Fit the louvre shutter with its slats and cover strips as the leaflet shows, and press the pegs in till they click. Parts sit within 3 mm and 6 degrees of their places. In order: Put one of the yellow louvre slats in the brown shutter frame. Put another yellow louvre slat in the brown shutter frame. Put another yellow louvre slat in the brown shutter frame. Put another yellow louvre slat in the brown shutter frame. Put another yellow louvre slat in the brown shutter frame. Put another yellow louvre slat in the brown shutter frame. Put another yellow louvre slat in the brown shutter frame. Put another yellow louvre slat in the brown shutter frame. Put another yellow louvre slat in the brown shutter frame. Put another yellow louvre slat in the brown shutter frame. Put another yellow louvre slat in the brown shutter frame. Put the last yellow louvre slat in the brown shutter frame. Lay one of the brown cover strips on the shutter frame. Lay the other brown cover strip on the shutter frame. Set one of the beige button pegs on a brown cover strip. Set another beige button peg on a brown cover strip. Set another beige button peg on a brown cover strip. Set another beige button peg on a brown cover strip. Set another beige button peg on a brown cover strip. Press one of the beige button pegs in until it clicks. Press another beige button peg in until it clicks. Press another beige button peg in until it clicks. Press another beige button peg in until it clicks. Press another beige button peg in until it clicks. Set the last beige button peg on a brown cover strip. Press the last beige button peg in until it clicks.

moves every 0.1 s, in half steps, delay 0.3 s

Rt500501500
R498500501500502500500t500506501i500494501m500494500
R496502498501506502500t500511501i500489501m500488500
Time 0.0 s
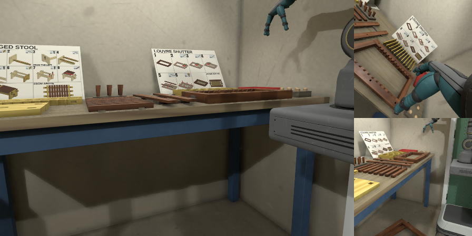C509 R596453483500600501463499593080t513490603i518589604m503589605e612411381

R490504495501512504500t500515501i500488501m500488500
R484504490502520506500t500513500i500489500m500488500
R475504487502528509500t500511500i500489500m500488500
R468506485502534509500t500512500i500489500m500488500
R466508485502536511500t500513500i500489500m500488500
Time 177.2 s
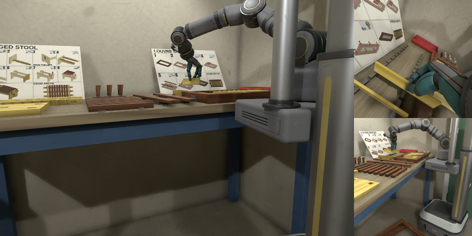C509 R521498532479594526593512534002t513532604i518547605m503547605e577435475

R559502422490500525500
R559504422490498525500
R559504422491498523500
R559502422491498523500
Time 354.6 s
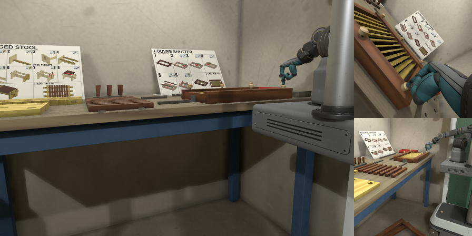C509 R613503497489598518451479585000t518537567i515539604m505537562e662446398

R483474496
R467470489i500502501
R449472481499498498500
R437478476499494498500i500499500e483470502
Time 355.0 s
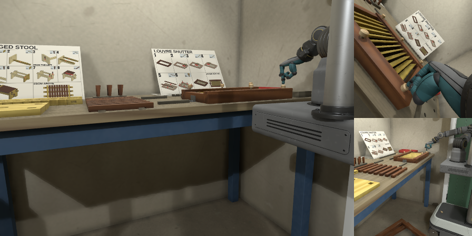C509 R613502497490598517451480585000t518537567i514540605m505537562e662445398

R425486472497488497500i500499500e485476510
R417494471496482498500
R413498470495480497500
R412500468495478497500
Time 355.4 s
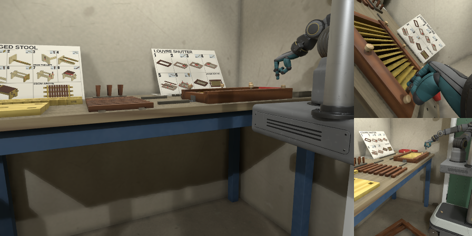C509 R603497493490598517448481584000t518537567i514540605m505537562e659439397

R413500467495480497500
R414500468495480497500
R427502474496482498500
R439504479497486500500
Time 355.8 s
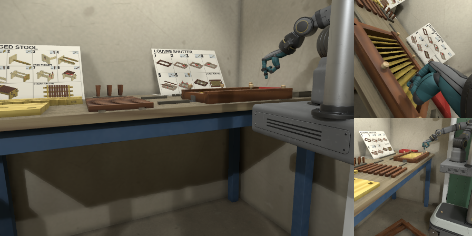C509 R588497487491599512438484577000t518537567i515540605m505537562e656436402

R457508484
R470510489
R481510493500498500500
R487508498
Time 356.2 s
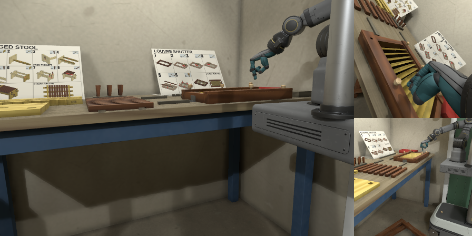C509 R577497483491599510432487572000t518537567i515540605m505537562e653433406

hold
hold
R500500500
hold
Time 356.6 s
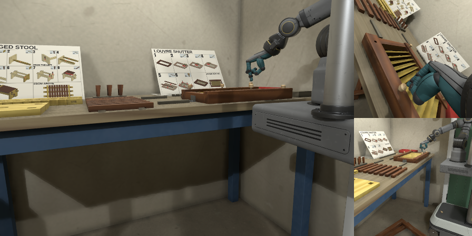C509 R574499482491599510431487571000t518537567i515540605m505537562e650430408

hold
R498502501
R498506501
R497510503499502498500
R497512503
R498512501
R498512501
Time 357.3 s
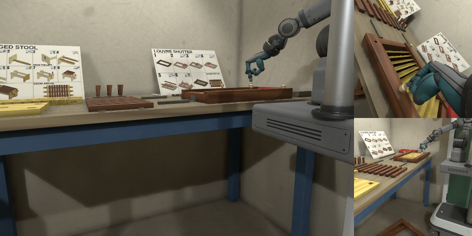C509 R574499482491599510431487571000t518537567i515540605m505537562e650430408

R501510502
R501510502
R503512500
R502514499
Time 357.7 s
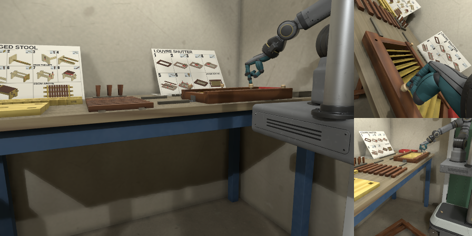C509 R573501482491599509432487572000t518537567i514540605m505537562e647428409

R502514499
R502516499
R503518500
R503520500
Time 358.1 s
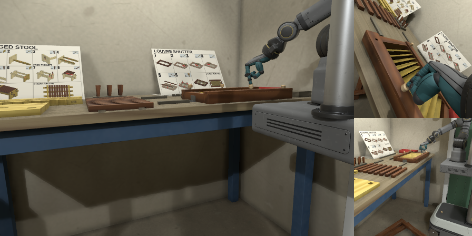C509 R573502482491599510432487572000t518537567i515540605m505537562e647428409

R501518502
R503518500
R503522500
R503524500
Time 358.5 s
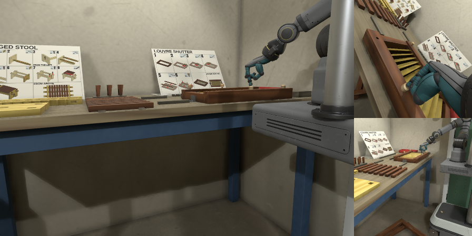C509 R573503482491599510432487572000t518537567i515540604m505537562e646427410

R503526500i499502501
R503528500
Ri499504501
Ri499503501
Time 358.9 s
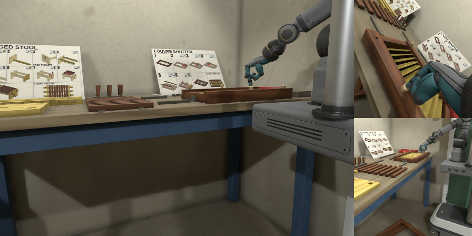C509 R573503482490599510432486572000t518537567i515538604m505537562e646426410

hold
Ri499504501
hold
Ri499505502
Ri499505502
Rt500501500
R504524499i499506502
R504518499i499507502
R504510499i498508502
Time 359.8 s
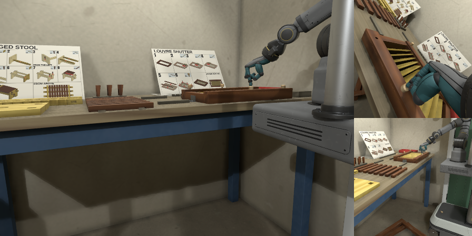C509 R573503482490599510432485572000t518537568i515537604m505537562e646427410

R503502500
R503492503i499507502
R505482509
R509474526
